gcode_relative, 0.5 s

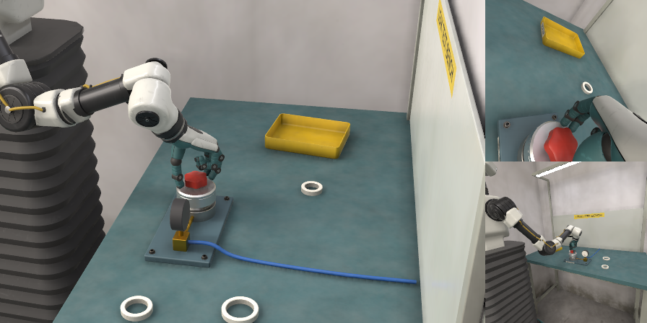R 540 -271 951, -1 -1 -100, 64 77 -1, 56, tips 15 11 124, 24 82 125, 6 83 126, -10 40 65, -21 39 58. Base. Camera 925 -1488 1679, -20 86 -48, 97 23 0

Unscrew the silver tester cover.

G91 G1 X-0.3 Y1.7 Z0.2 A0.1 B-0.3 C-56.6 S56.1
M100 (little) -0.5 0.1 1.1
